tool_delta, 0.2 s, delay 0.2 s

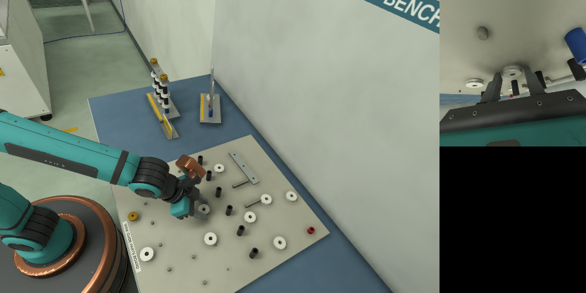R 16 675 328, 63 78 3, -4 0 100, 45. Base. Camera 701, 7 75 65, 100 -10 0

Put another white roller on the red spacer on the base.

R500499500500500500456 B500500500
